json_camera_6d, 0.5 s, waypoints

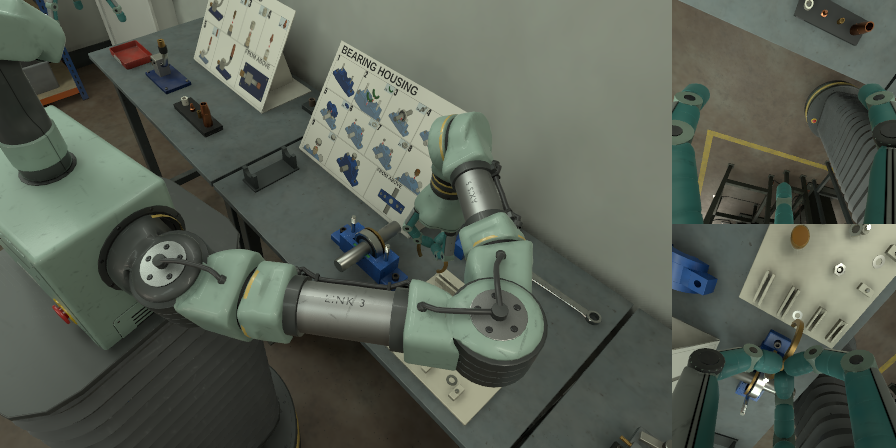R 176 42 812, 0 66 75, -76 49 -43, 2, tips 0 -10 132, 7 5 131, -7 4 131. L -585 -484 1056, 0 67 74, 100 -3 3, 142, tips 0 82 147, 71 -41 147, -71 -41 147. Base. Camera 792, 0 -67 -75
{"right": {"position": [0.176, 0.042, 0.812], "rotation": [0.649, 0.570, -0.503, -0.760, 0.490, -0.426], "gripper": 0.002, "thumb": [0.000, -0.010, 0.132], "index": [0.007, 0.005, 0.131], "middle": [-0.007, 0.004, 0.131]}, "left": {"position": [-0.585, -0.484, 1.056], "rotation": [-0.037, -0.744, 0.667, 0.999, -0.027, 0.026], "gripper": 0.142, "thumb": [0.000, 0.082, 0.147], "index": [0.071, -0.041, 0.147], "middle": [-0.071, -0.041, 0.147]}, "base": [0.000, 0.000, 0.000]}

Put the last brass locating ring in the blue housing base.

{"right": {"position": [0.071, -0.016, 0.853], "rotation": [0.643, 0.573, -0.508, -0.765, 0.505, -0.400], "gripper": 0.000, "thumb": [0.000, -0.005, 0.128], "index": [0.003, 0.000, 0.128], "middle": [-0.003, 0.001, 0.128]}, "left": {"position": [-0.585, -0.485, 1.057], "rotation": [-0.037, -0.744, 0.667, 0.999, -0.027, 0.026], "gripper": 0.142, "thumb": [0.000, 0.082, 0.147], "index": [0.071, -0.041, 0.147], "middle": [-0.071, -0.041, 0.147]}, "base": [0.000, 0.000, 0.000]}
